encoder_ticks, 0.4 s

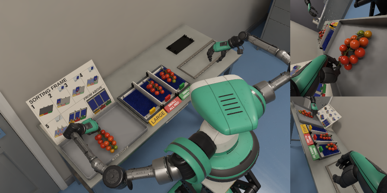R joints 65 119 -59 111 141 -53 -53, 383 -452 1040, 14 10 -99, 81 57 17, 26, tips 15 26 124, 21 68 125, 4 67 125, -13 68 121, -27 70 109. L joints 71 52 -55 62 109 -79 -105, 601 329 895, 35 -6 -93, 16 99 0, 0, tips 21 -64 111, 23 -78 128, 7 -44 74, -10 -40 66, -21 -39 59. Torso joints 230. Base. Camera -223 637 2189, 48 -41 -78, -70 -71 -5
2792,3407,1382,3310,3650,1442,1446,26,15,26,124,21,68,125,4,67,125,-13,68,121,-27,70,109,2858,2645,1418,2757,3292,1146,855,0,21,-64,111,23,-78,128,7,-44,74,-10,-40,66,-21,-39,59,230,0,0,2048

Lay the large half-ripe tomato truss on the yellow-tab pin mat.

2792,3408,1381,3311,3650,1442,1446,26,15,26,124,21,67,125,4,67,125,-13,69,121,-27,71,109,2822,2694,1439,2831,3318,1210,830,0,23,-68,110,23,-73,128,7,-44,74,-10,-41,65,-21,-39,59,231,0,0,2048
